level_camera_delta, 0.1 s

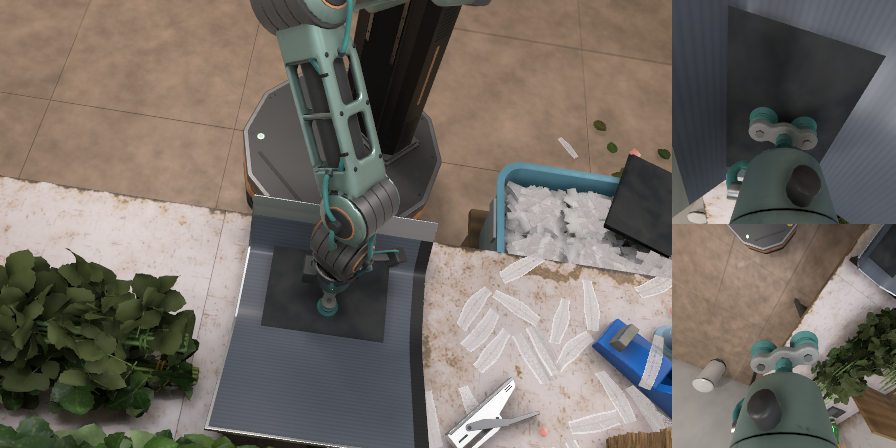R -244 573 649, 0 100 0, 62 0 -79, 40. L 86 944 352, 0 100 0, -12 0 -99, 0. Camera 966, 9 89 45, 99 -10 0

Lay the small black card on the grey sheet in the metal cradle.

R500500500 L500503501
